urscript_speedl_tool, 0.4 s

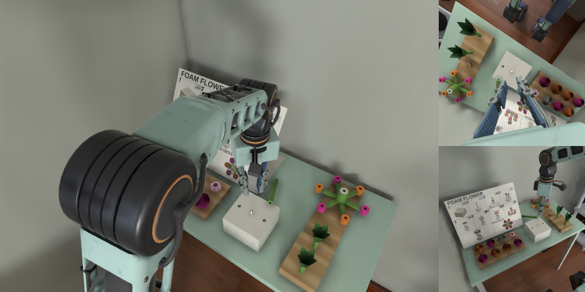R 49 634 449, 0 100 0, -98 0 -19, 26. Base. Camera 842, -4 73 68, 100 6 0

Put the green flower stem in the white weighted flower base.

speedl(in_tool([0.000, 0.001, 0.000, 0.00, 0.00, -1.95]), a=5)
rq_move(207)
set_base([0.000, 0.000, 0.000])
